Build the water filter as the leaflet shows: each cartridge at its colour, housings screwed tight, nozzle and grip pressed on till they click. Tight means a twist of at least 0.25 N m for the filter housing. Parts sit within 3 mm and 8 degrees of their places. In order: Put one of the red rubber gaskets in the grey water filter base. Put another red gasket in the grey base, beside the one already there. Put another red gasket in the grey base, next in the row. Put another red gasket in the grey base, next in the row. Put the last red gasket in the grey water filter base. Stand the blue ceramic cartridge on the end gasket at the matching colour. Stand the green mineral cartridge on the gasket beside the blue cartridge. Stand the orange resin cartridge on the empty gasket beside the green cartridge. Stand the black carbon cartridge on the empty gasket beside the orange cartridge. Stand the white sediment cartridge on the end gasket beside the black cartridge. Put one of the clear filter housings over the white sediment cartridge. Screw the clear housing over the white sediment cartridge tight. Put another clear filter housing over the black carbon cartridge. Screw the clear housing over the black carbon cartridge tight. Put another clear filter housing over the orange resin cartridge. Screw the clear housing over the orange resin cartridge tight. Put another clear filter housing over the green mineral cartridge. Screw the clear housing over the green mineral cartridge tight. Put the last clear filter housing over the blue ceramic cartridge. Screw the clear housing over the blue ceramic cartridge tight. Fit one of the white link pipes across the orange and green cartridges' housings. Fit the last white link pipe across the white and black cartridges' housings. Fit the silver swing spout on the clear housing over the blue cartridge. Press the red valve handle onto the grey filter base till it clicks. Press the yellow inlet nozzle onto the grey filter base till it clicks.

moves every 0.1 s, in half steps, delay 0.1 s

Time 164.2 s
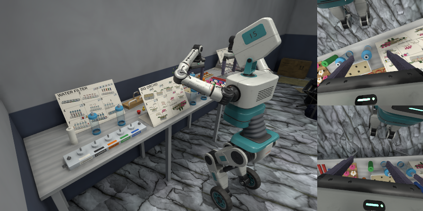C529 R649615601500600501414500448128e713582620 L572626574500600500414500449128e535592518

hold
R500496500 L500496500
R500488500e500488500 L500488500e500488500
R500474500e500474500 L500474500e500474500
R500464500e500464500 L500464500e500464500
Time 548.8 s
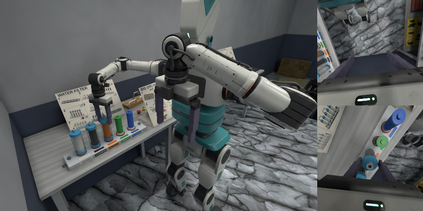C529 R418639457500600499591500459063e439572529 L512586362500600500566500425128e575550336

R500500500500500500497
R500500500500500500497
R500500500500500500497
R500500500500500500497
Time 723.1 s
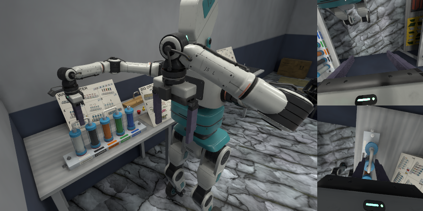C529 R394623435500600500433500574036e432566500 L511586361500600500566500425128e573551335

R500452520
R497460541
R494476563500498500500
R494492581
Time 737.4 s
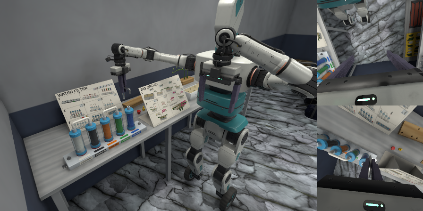C529 R443609496500600500556500583011e482563557 L558586403500600500566500425128e620551377

R529498454500526500500e497488476
R523498459498522498500
R520498463498518500500
R517500472500514500500
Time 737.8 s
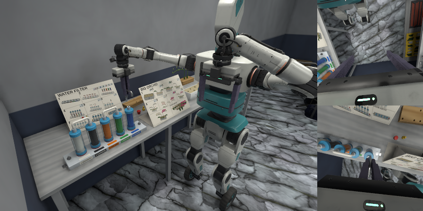C529 R449609487500600499569501572011e481561552 L558586403500600500566500425128e620551377

R515498478500512500500
R509498489
hold
R500500500
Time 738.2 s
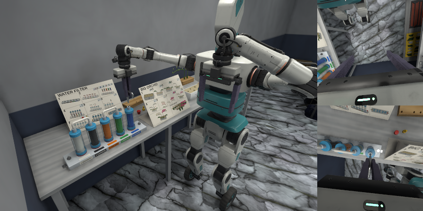C529 R451609484500600499573501568011e481561550 L558586403500600500566500425128e620551377

hold
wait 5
R498512500500502498500
R496522502498502496500
R497526504496500497500
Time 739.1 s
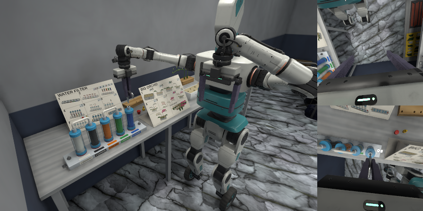C529 R451611484501600499574500568011e481562551 L558586403500600500566500425128e620551377

R497524504
R498514502498500498500
hold
hold
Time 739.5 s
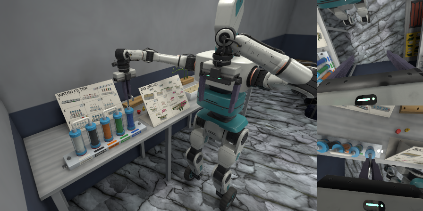C529 R450615485502600497574500568011e481564552 L558586403500600500566500425128e620551377

hold
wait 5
R500504500
R498508500
R498510500
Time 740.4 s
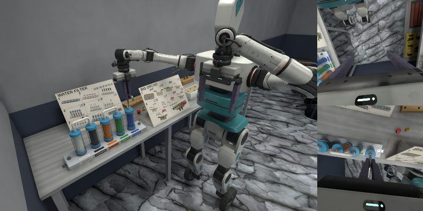C529 R450615485502600497574501568011e480564552 L558586403500600500566500425128e620551377

R500510500
R502512500
R500514500
R500514500
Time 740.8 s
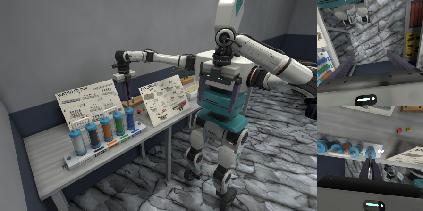C529 R450618485502600497574501568011e480565553 L558586403500600500566500425128e620551377

R500514500
R500512500
R500510500
R500510500
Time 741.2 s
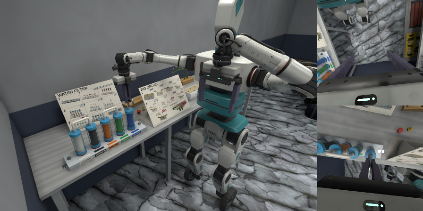C529 R450621484502600497574501568011e480566553 L558586403500600500566500425128e620551377

R500510500
hold
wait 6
R500506500500500500523
R500504500
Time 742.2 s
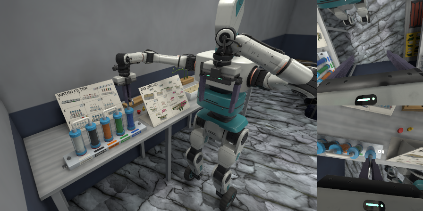C529 R450621484502600497574501568011e480566553 L558586403500600500566500425128e620551377

hold
hold
hold
hold
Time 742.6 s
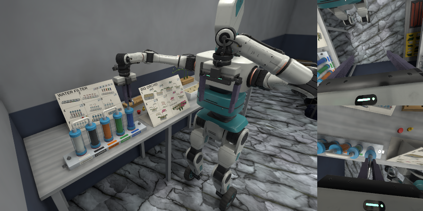C529 R450621484502600497574501568034e480566553 L558586403500600500566500425128e620551377

hold
hold
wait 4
R488490514502498500512
R475480529502498502500
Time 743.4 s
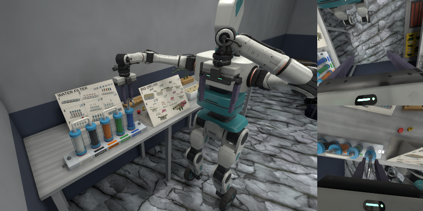C529 R449620486502600497573500568034e480566553 L558586403500600500566500425128e620551377

R467474540502496502500
R461474547502492504500
R464482555505482505500
R471494560507472507500
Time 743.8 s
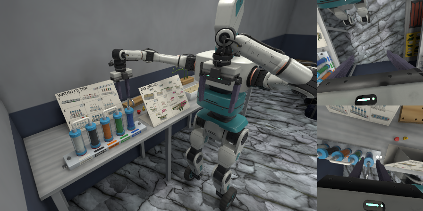C529 R441615496500600499568501574046e481565557 L558586403500600500566500425128e620551377

R481504555507468507500
R488510546505466507500
R491512543505464505500
R493512543505466505500
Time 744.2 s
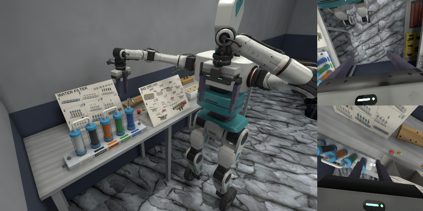C529 R438617507494600502546501589046e484567565 L558586403500600500566500425128e620551377

R493514541503466508500
R491514541503466508500
R491514541503466508500
R493514539503466508500
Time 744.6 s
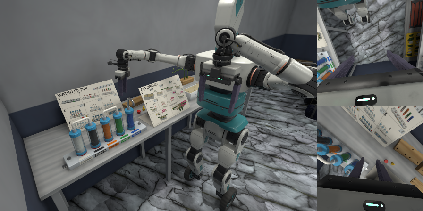C529 R436620516487599502521500598046e487569575 L558586403500600500566500425128e620551377

R495514537501466508500
R497516539501466508500
R501518538501466508500
R502516534499466508500
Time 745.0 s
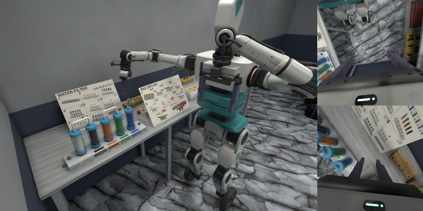C529 R435624525481598499494500600046e493572584 L558586403500600500566500425128e620551377

R504516534499466508500
R506518533499466508500
R510520531497466506500
R512520531497466506500
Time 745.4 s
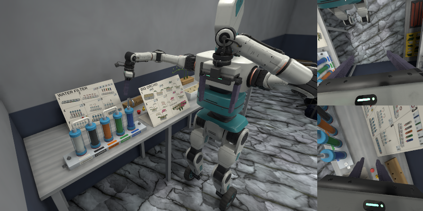C529 R437628532476597492468500595046e501575594 L558586403500600500566500425128e620551377

R516522528497466508500
R519522526497466508500
R523522525495466509500e553516538
R526524527493466509500e557520537
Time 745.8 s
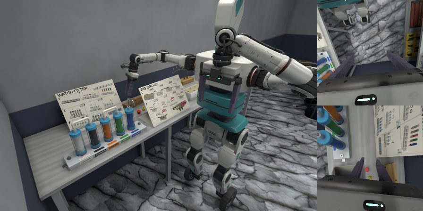C529 R441632538473595483444499583046e512578603 L558586403500600500566500425128e620551377

R525524525493466507500
R527524523493466507500
R529526523493466507500
R531526522493466507500
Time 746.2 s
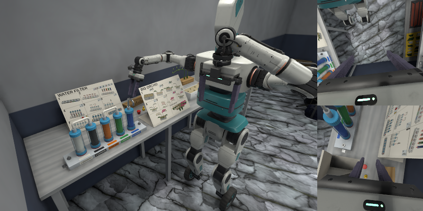C529 R447638543473592470424499566046e525581610 L558586403500600500566500425128e620551377

R529528521493466505500e542518515
R526532517493466505500
R521536507491466505500
R518542500492468503500
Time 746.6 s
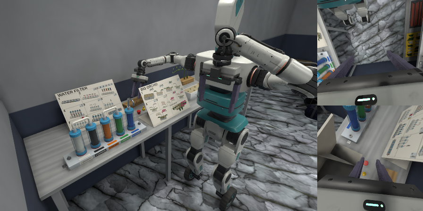C529 R453645546479588458410499544046e533584613 L558586403500600500566500425128e620551377

R513542490492472503500
R508542485494476503500
R504536485494480503500
R503526490496484500500e487510494
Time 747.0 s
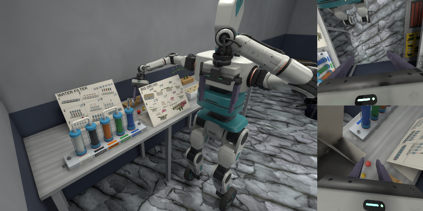C529 R455654544486586450403499526046e531585612 L558586403500600500566500425128e620551377

R501514494498492500500
hold
hold
hold
hold
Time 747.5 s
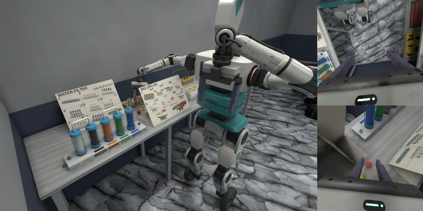C529 R455656543488585449403499522046e530586612 L558586403500600500566500425128e620551377

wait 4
R500520500
R502540500
R502552502
R500556502
